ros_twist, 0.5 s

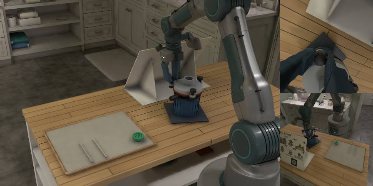R 625 -66 166, 4 -13 -99, 26 -96 14, 25. Camera -511 624 805, 80 -37 -48, -41 -91 2

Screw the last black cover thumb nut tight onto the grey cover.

twist: {linear: {x: 0.000, y: -0.005, z: 0.002}, angular: {x: 0.00, y: 0.00, z: -0.01}}
gripper: {position: 0.040}
